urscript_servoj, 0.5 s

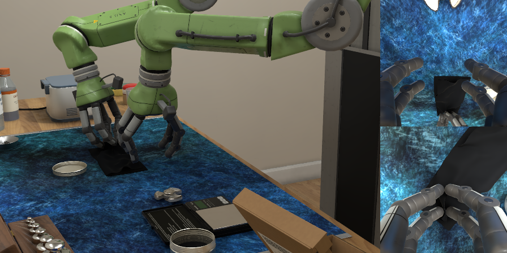R joints 25 0 34 43 149 115 75, 406 -315 32, -21 23 -95, 74 67 0, 0, tips 18 -6 147, 18 10 147, -18 11 147, -18 -8 147. L joints -38 -4 17 80 159 99 10, 377 -91 71, 4 -24 -97, 100 4 3, 55, tips 18 36 147, 18 -36 147, -18 -36 147, -18 36 147. Torso joints 826. Camera 707 982 439, -35 -90 -28, -93 37 -2
servoj([0.4325, 0.0018, 0.6020, 0.7439, 2.5962, 2.0095, 1.3008]) # right
rq_move(255) # right
set_thumb([0.018, -0.006, 0.147]) # right
set_index([0.018, 0.010, 0.147]) # right
set_middle([-0.018, 0.011, 0.147]) # right
set_ring([-0.018, -0.008, 0.147]) # right
servoj([-0.6716, -0.0764, 0.2950, 1.4004, 2.7784, 1.7267, 0.1740]) # left
rq_move(143) # left
set_thumb([0.018, 0.036, 0.147]) # left
set_index([0.018, -0.036, 0.147]) # left
set_middle([-0.018, -0.036, 0.147]) # left
set_ring([-0.018, 0.036, 0.147]) # left
set_torso([0.826])

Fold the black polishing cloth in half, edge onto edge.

servoj([0.4334, 0.0223, 0.5734, 0.7308, 2.6119, 1.9790, 1.3135]) # right
set_thumb([0.018, 0.001, 0.146]) # right
set_index([0.018, 0.000, 0.145]) # right
set_middle([-0.018, 0.002, 0.146]) # right
set_ring([-0.018, 0.001, 0.146]) # right
